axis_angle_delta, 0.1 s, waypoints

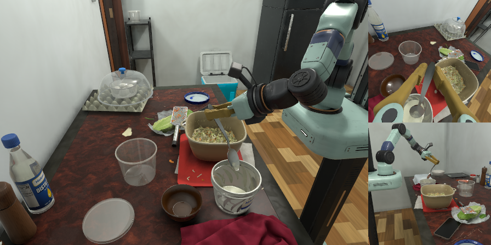R 413 87 1007, 61 -60 -51, -71 -70 -1, 13. Camera 534 583 1281, -8 -85 -51, -100 10 -1

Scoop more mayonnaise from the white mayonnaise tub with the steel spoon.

position: 2.8 0.2 -9.3; rotation: 0.42 0.41 0.81 12.5; gripper: 0.0
